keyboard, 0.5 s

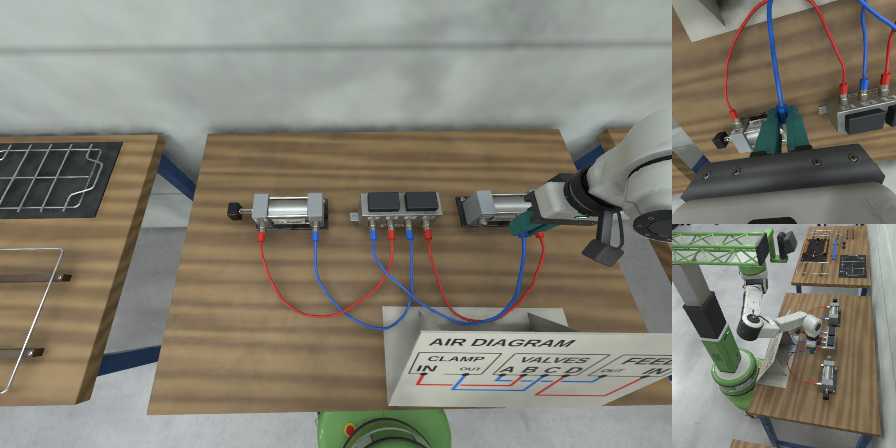R 354 429 159, 0 100 -1, -100 0 5, 14. Base. Head 0 69. Camera 1460, 0 93 36, 100 0 0

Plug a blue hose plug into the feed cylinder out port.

> a2 f46 s2 q2 x14
